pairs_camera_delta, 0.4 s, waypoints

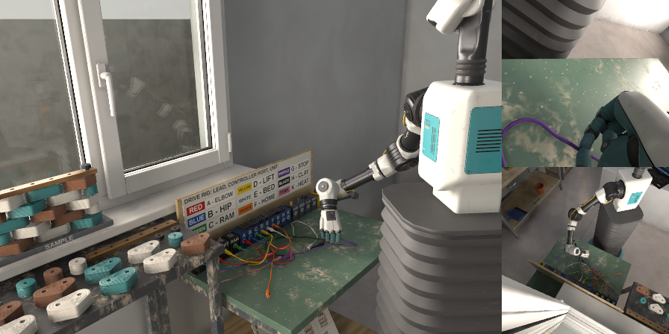R 319 300 1548, 7 95 30, -7 31 -95, 0, tips 17 36 108, 19 49 108, 7 45 62, -10 42 56, -22 41 51. Base. Camera 783, -4 -95 -30

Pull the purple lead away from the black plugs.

position x=+48 y=-2 z=-6 rotation rx=-0.1 ry=+0.0 rz=+0.0 thumb thumb_x=+2 thumb_y=+14 thumb_z=-8 index index_x=+3 index_y=-11 index_z=-9 middle middle_x=+0 middle_y=+0 middle_z=+1 ring ring_x=-1 ring_y=+2 ring_z=-1 little little_x=+0 little_y=+0 little_z=+0 | base forward=+0 left=+0 turn_left=+0.0
